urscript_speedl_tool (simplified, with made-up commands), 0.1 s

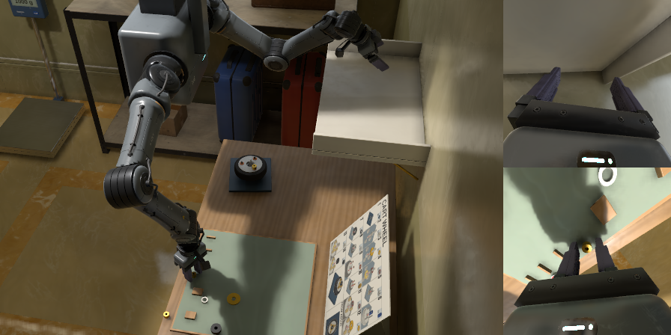R -211 1433 1022, 0 100 -1, -66 0 -75, 32. L 425 997 1600, 65 71 27, -5 -31 95, 94. Base. Camera 1459, -1 69 73, 100 2 0

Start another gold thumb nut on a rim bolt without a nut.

right: speedl(in_tool([0.000, 0.000, 0.000, 0.00, 0.00, 0.00]), a=5)
right: rq_move(231)
left: speedl(in_tool([0.000, 0.000, 0.000, 0.00, 0.00, 0.00]), a=5)
left: rq_move(0)
set_base([0.000, 0.000, 0.00])
